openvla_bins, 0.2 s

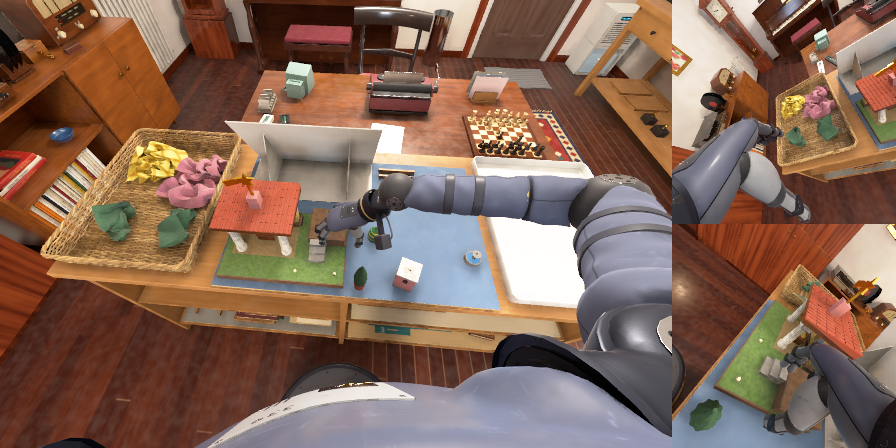R 12 46 679, 0 55 83, -99 -12 7, 70, tips 15 4 125, 24 90 126, 6 89 126, -10 40 66, -21 39 59. L -523 -9 306, 0 56 83, 20 81 -55, 96, tips 15 12 123, 21 -106 124, 4 -106 125, -13 -107 122, -28 -104 102. Base. Head -11 56. Camera 713, 0 -56 -83

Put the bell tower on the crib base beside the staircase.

155 126 119 127 133 136 195 128 128 128 128 128 128 128 128 128 128 128 128 128 128 128 128 128 128 128 128 128 255 128 128 128 128 128 128 128 128 128 128 128 128 128 128 128 128 128 128 128 128
